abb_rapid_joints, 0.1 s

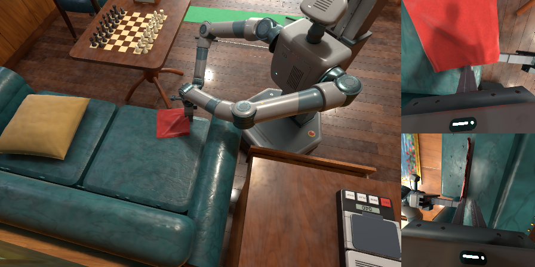R joints 40 65 -96 93 -124 -52 90, 559 -309 429, 71 70 7, 5 5 -100, 17. L joints 86 -16 -104 60 93 -76 44, 587 -221 463, 1 0 -100, -53 -85 0, 0. Torso joints 324. Camera 885 471 1604, -22 -44 -87, -85 52 -5
T_ROB_R: MoveAbsJ [39.8,65.3,-95.8,93.0,-123.6,-51.8,90.4], vmax, fine, tool0;
T_ROB_R: g_MoveTo 17.2;
T_ROB_L: MoveAbsJ [85.8,-16.1,-104.5,59.6,92.8,-76.2,44.0], vmax, fine, tool0;
T_ROB_L: g_MoveTo 0.0;
Set_torso [323.6];

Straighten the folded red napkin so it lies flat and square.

T_ROB_R: MoveAbsJ [40.3,66.7,-95.6,94.9,-123.5,-51.0,90.4], vmax, fine, tool0;
T_ROB_L: MoveAbsJ [85.6,-16.1,-104.5,59.4,92.8,-76.2,43.9], vmax, fine, tool0;
